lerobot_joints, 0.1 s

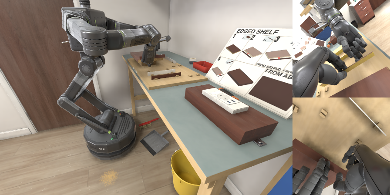R joints 73 51 -75 100 -67 75 -69, 411 -104 947, -35 90 -25, 9 -23 -97, 17, tips 17 24 107, 17 70 108, 6 43 75, -10 40 66, -22 39 60. L joints 77 29 -81 106 70 -41 9, 450 -74 956, 11 -28 -95, -34 89 -30, 0, tips 15 -40 124, 24 -52 126, 7 -52 125, -11 -42 56, -22 -42 51. Torso joints 287. Base. Camera 477 -1009 1147, -8 87 -49, 100 7 -3
{"right_j1.pos": 73.0, "right_j2.pos": 51.2, "right_j3.pos": -75.5, "right_j4.pos": 99.6, "right_j5.pos": -66.7, "right_j6.pos": 75.1, "right_j7.pos": -68.7, "right_grip.pos": 18, "right_thumb_x.pos": 16.9, "right_thumb_y.pos": 24.3, "right_thumb_z.pos": 106.5, "right_index_x.pos": 17.2, "right_index_y.pos": 69.9, "right_index_z.pos": 107.6, "right_middle_x.pos": 6.0, "right_middle_y.pos": 43.4, "right_middle_z.pos": 74.6, "right_ring_x.pos": -9.9, "right_ring_y.pos": 40.3, "right_ring_z.pos": 66.0, "right_little_x.pos": -21.7, "right_little_y.pos": 39.3, "right_little_z.pos": 59.6, "left_j1.pos": 76.8, "left_j2.pos": 29.2, "left_j3.pos": -80.5, "left_j4.pos": 105.7, "left_j5.pos": 69.8, "left_j6.pos": -41.2, "left_j7.pos": 9.0, "left_grip.pos": 0, "left_thumb_x.pos": 15.4, "left_thumb_y.pos": -39.6, "left_thumb_z.pos": 124.2, "left_index_x.pos": 23.7, "left_index_y.pos": -52.2, "left_index_z.pos": 125.6, "left_middle_x.pos": 6.8, "left_middle_y.pos": -52.2, "left_middle_z.pos": 125.2, "left_ring_x.pos": -10.5, "left_ring_y.pos": -42.1, "left_ring_z.pos": 56.0, "left_little_x.pos": -22.1, "left_little_y.pos": -41.8, "left_little_z.pos": 50.7, "t1.pos": 287.0, "forward.pos": 0.0, "left.pos": 0.0, "turn_left.pos": 0.0}

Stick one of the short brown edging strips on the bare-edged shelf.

{"right_j1.pos": 73.6, "right_j2.pos": 50.0, "right_j3.pos": -76.1, "right_j4.pos": 100.7, "right_j5.pos": -68.3, "right_j6.pos": 75.0, "right_j7.pos": -66.4, "right_grip.pos": 18, "right_thumb_x.pos": 17.0, "right_thumb_y.pos": 24.2, "right_thumb_z.pos": 106.6, "right_index_x.pos": 17.0, "right_index_y.pos": 69.1, "right_index_z.pos": 107.6, "right_middle_x.pos": 6.4, "right_middle_y.pos": 43.4, "right_middle_z.pos": 74.6, "right_ring_x.pos": -9.9, "right_ring_y.pos": 40.0, "right_ring_z.pos": 65.2, "right_little_x.pos": -21.3, "right_little_y.pos": 39.3, "right_little_z.pos": 58.9, "left_j1.pos": 76.8, "left_j2.pos": 29.2, "left_j3.pos": -80.5, "left_j4.pos": 105.7, "left_j5.pos": 69.9, "left_j6.pos": -41.2, "left_j7.pos": 9.0, "left_grip.pos": 0, "left_thumb_x.pos": 16.3, "left_thumb_y.pos": -49.9, "left_thumb_z.pos": 120.5, "left_index_x.pos": 22.3, "left_index_y.pos": -46.5, "left_index_z.pos": 123.4, "left_middle_x.pos": 6.0, "left_middle_y.pos": -46.2, "left_middle_z.pos": 122.2, "left_ring_x.pos": -10.3, "left_ring_y.pos": -42.0, "left_ring_z.pos": 56.1, "left_little_x.pos": -21.4, "left_little_y.pos": -41.0, "left_little_z.pos": 51.0, "t1.pos": 287.0, "forward.pos": 0.1, "left.pos": 0.1, "turn_left.pos": 0.0}
